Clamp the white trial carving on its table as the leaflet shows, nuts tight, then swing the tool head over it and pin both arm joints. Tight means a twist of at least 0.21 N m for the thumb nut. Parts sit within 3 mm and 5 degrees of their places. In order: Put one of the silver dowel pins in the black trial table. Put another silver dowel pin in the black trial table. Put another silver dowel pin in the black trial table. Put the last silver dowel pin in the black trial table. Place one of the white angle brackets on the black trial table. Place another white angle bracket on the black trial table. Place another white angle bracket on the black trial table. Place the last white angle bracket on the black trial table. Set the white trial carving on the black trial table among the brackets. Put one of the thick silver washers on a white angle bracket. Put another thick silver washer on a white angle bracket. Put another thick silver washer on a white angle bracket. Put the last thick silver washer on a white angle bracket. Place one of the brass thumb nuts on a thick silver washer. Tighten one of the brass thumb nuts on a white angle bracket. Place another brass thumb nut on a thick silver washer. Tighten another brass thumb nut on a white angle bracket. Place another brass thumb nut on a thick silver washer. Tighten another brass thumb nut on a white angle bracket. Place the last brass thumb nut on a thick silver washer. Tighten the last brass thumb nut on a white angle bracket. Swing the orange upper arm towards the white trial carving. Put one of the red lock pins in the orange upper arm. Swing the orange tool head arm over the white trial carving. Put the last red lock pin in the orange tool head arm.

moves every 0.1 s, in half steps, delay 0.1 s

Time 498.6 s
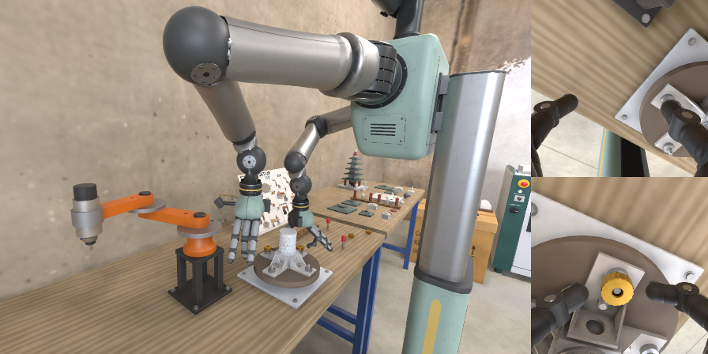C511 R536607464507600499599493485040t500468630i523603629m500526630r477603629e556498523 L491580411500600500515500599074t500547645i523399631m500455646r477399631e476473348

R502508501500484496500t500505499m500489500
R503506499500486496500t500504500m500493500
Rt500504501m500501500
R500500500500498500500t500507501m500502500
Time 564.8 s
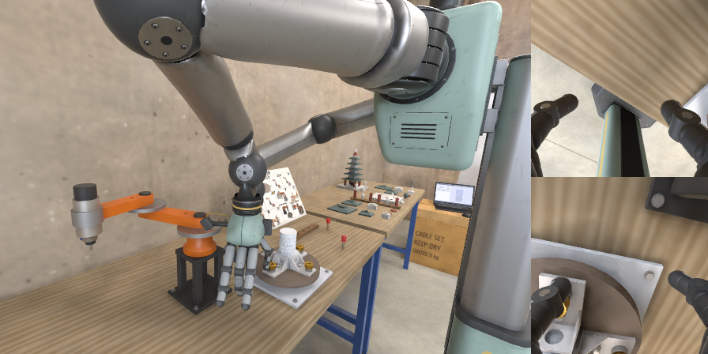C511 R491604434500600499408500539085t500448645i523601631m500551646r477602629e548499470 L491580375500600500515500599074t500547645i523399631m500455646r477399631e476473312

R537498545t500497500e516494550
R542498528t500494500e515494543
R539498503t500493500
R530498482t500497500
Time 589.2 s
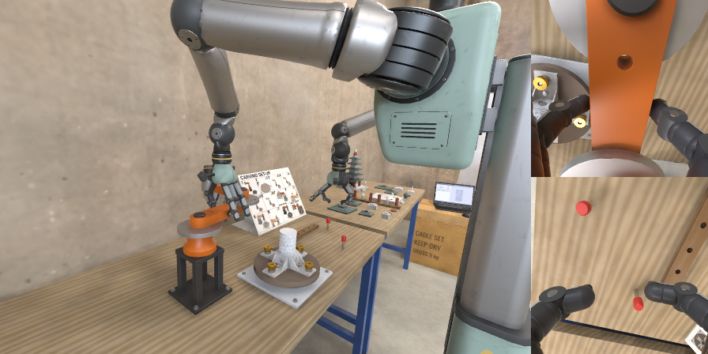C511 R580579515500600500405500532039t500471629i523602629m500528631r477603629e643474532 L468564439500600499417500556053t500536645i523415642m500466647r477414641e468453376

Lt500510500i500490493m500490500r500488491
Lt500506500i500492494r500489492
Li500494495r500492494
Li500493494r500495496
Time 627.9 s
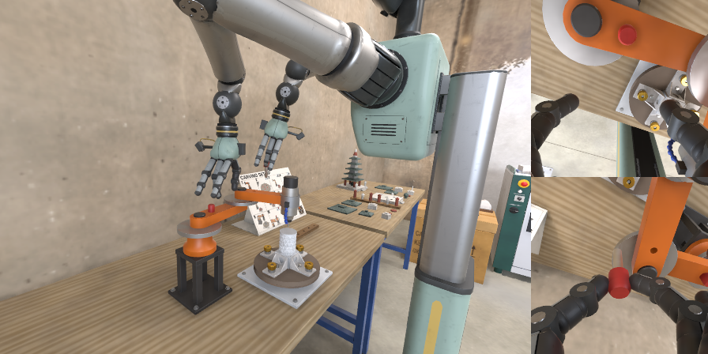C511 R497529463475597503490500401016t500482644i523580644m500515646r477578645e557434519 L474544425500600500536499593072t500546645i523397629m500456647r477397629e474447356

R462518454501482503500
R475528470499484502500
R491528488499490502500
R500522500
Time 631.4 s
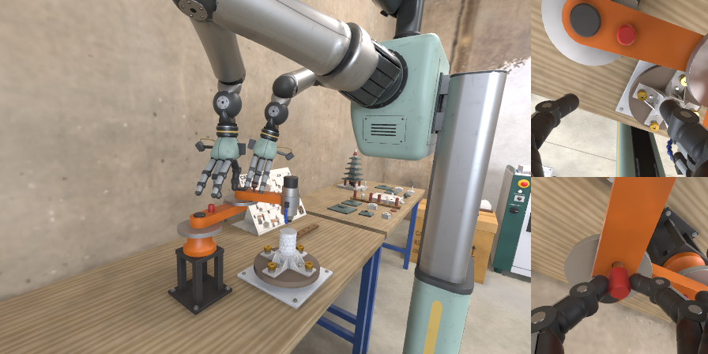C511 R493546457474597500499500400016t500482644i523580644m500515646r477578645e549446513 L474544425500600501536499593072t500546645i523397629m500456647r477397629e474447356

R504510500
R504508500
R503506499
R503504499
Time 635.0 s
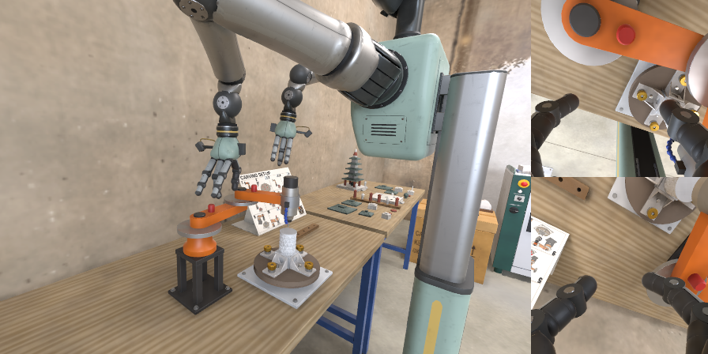C511 R519531490488599496488495401040t500470645i523601630m500528646r477602629e577438545 L474544425500600501536499593072t500546645i523397629m500456647r477397629e474447356

R578538566496502486500
R576544558497500489500
R576552553499500490500
R575556551498498492500
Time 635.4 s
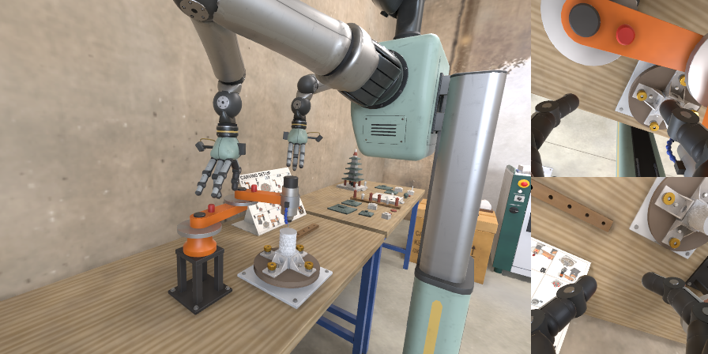C511 R535540503497600493486493401040t500470645i523601630m500528646r477602629e590444556 L474544425500600501537499593072t500546645i523397629m500456647r477397629e474448356

R571556553499496493500
R571554558500496496500e559530530
R571550562502496496500e568526531
R572546565503496499500e572528524
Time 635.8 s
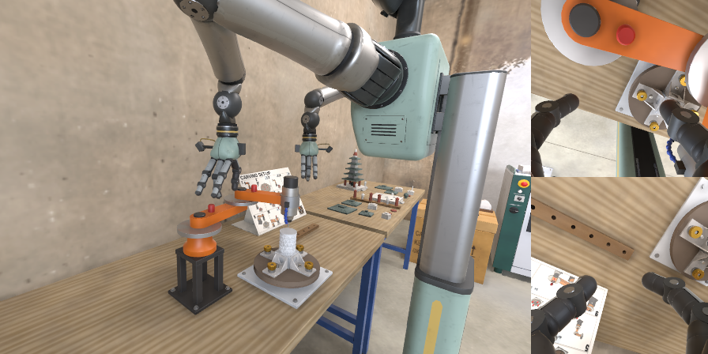C511 R550552515501600492489493401040t500470645i523601630m500528646r477602629e604451563 L474544425500600501536499593072t500546645i523397629m500456647r477397629e474447356

R572542567504494500500e578526520
R568536572504494500500e583524519
R565534577506494501500e588524514
R560532577505494503500e581522506
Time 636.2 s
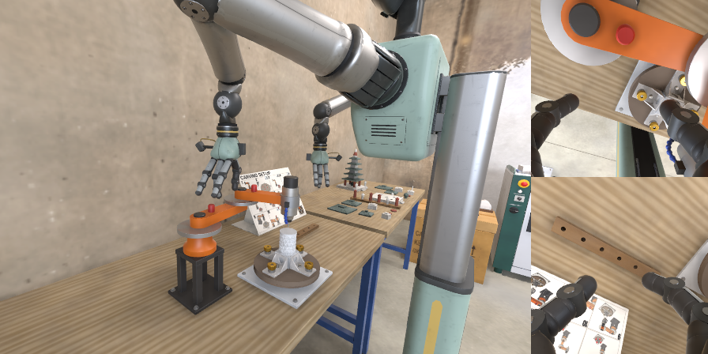C511 R565561530502600495493495400040t500470645i523601630m500528646r477602629e623457567 L474544425500600501536499593072t500546645i523397629m500456647r477397629e474448356

R553528570505494503500e580530503
R546524562505494503500e569534499
R542520553504494500500e557528497
R530512541504496500500
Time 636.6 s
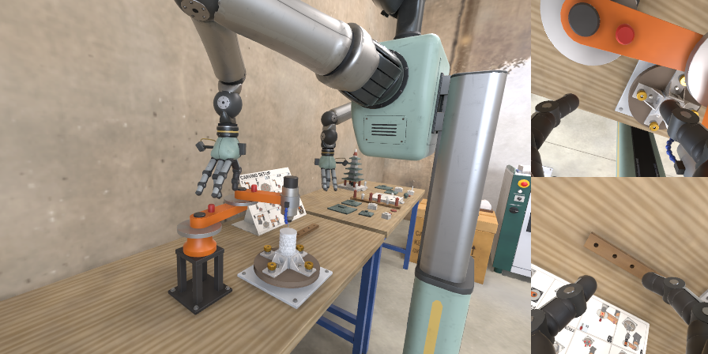C511 R577568547500600499498499400040t500470645i523601630m500528646r477602629e640463567 L474544425500600500536500593072t500546645i523397629m500456647r477397629e474447356

R521508528
R512504516
hold
hold
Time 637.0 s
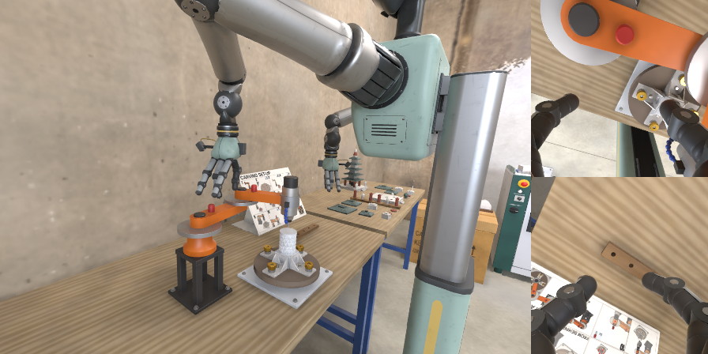C511 R580569551500600500499500400040t500470645i523601630m500528646r477602629e644464566 L474544425500600500536500593072t500546645i523397629m500456647r477397629e474448356

hold
hold
hold
R501498498
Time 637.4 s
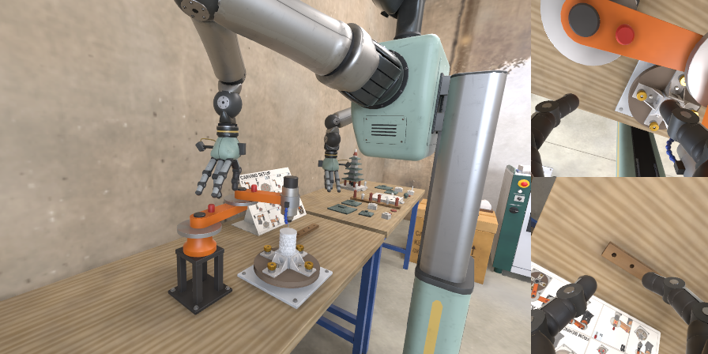C511 R580569551500600500499500400040t500470645i523601630m500528646r477602629e643464566 L474544425500600500536500593072t500546645i523397629m500456647r477397629e474448356

hold
hold
hold
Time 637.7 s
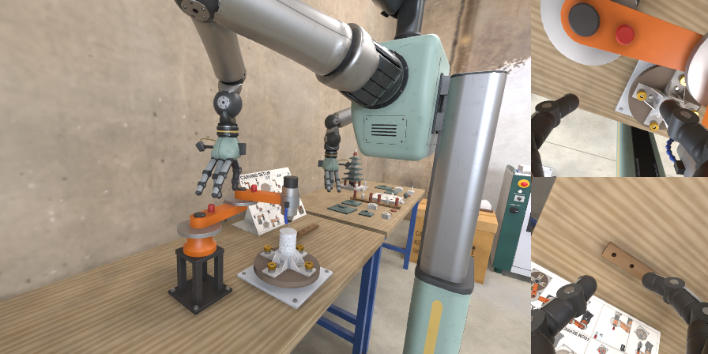C511 R580569551500600500499500400040t500470645i523601630m500528646r477602629e643464566 L474544425500600500536500593072t500546645i523397629m500456647r477397629e474448356

hold
hold
hold
hold
hold
hold
hold
hold
hold
hold
hold
hold
hold
R501498498
done
